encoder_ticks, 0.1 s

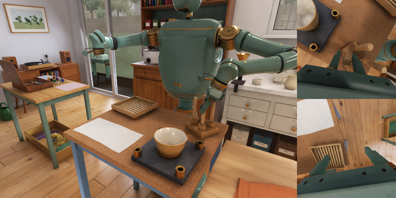R joints 69 69 -59 107 127 -124 79, 422 -382 1089, 0 0 -100, 0 -100 0, 110. L joints 47 74 -63 130 96 -72 2, 347 237 990, 14 -38 -91, -94 -34 0, 35. Torso joints 415. Base. Camera 1102 479 1334, -75 -55 -36, -59 81 -1
2828,2832,1381,3271,3494,635,2945,110,2581,2885,1334,3528,3141,1232,2070,35,415,0,0,2048

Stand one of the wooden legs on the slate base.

2828,2833,1381,3271,3494,635,2945,110,2577,2879,1332,3523,3133,1234,2071,35,415,0,0,2048
